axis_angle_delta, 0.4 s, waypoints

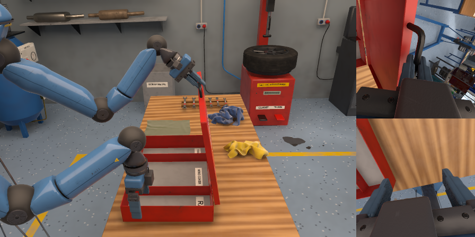R 528 46 229, 0 0 -100, 0 -100 0, 94. L 697 446 465, 71 5 -70, 70 5 72, 10. Base. Camera 737 -565 834, -12 88 -45, 99 11 -4

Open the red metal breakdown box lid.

right position: 0.0 0.1 0.0; rotation: -0.85 0.52 0.01 0.1
left position: 4.8 0.9 0.0; rotation: 0.02 -0.43 0.90 0.7; gripper: 0.8
base: 0.0 0.0 0.0
